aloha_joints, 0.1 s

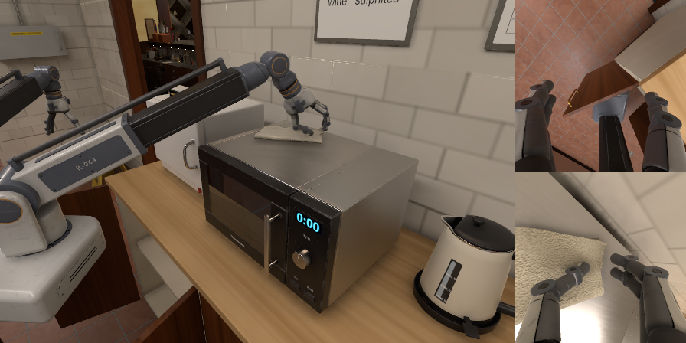R joints 65 111 269 0 -74 28, 382 -891 1225, 25 -55 -80, -13 -84 53, 29, tips 0 -23 145, 12 23 146, -12 22 146. L joints 0 105 234 0 -105 90, 683 169 1098, 0 0 -100, 0 -100 0, 126, tips 0 75 145, 12 -74 147, -12 -74 147. Torso joints 668. Camera -491 -765 1520, 89 6 -46, 6 -100 -1
[0.000, 1.826, 0.234, 0.000, -1.828, 1.571, 1.00, 0.000, 0.075, 0.145, 0.012, -0.074, 0.147, -0.012, -0.074, 0.147, 1.140, 1.932, 0.269, 0.000, -1.284, 0.487, 0.23, 0.000, -0.023, 0.145, 0.012, 0.023, 0.146, -0.012, 0.022, 0.146, 0.668]

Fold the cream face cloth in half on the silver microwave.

[0.000, 1.826, 0.234, 0.000, -1.827, 1.571, 1.00, 0.000, 0.075, 0.145, 0.012, -0.074, 0.147, -0.012, -0.074, 0.147, 1.140, 1.931, 0.269, -0.005, -1.270, 0.485, 0.23, 0.000, -0.024, 0.146, 0.012, 0.022, 0.147, -0.012, 0.022, 0.146, 0.668]
